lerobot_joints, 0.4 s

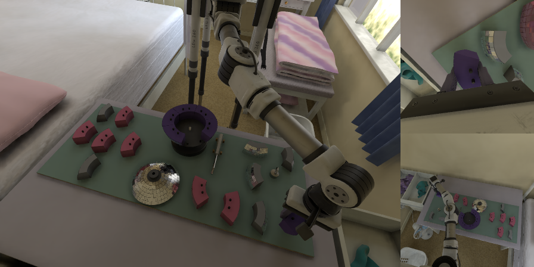R joints -9 89 -101 41 -82 82 65, 846 345 70, 0 0 -100, -26 -96 0, 42. Torso joints 633. Base. Camera 1069 97 604, -64 -12 -76, -26 96 7
{"j1.pos": -9.5, "j2.pos": 89.0, "j3.pos": -101.2, "j4.pos": 40.9, "j5.pos": -81.9, "j6.pos": 81.9, "j7.pos": 65.1, "grip.pos": 38, "t1.pos": 632.6, "forward.pos": 0.0, "left.pos": 0.0, "turn_left.pos": 0.0}

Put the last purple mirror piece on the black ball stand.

{"j1.pos": 4.6, "j2.pos": 95.1, "j3.pos": -100.1, "j4.pos": 62.8, "j5.pos": -80.5, "j6.pos": 83.6, "j7.pos": 80.7, "grip.pos": 36, "t1.pos": 632.6, "forward.pos": 0.0, "left.pos": -0.1, "turn_left.pos": 0.0}
